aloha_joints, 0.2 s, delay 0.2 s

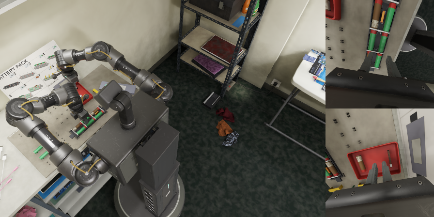R joints 108 1 -126 56 -64 40 66, 649 -95 939, -4 12 -99, 99 -12 -5, 14. L joints 114 4 -107 115 -67 15 109, 416 34 940, 0 1 -100, -100 3 0, 38. Torso joints 673. Base. Camera -391 322 2172, 33 -43 -84, -79 -61 0
[1.992, 0.071, -1.867, 2.011, -1.163, 0.269, 1.901, 0.35, 1.883, 0.012, -2.197, 0.971, -1.121, 0.700, 1.148, 0.13, 0.673, 0.000, 0.000, 0.000]

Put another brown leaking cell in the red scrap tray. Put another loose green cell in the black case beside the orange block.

[2.023, 0.312, -1.944, 2.128, -1.163, 0.248, 1.755, 0.35, 1.805, 0.372, -1.865, 1.473, -1.021, 0.537, 1.376, 0.22, 0.673, 0.000, 0.000, 0.000]
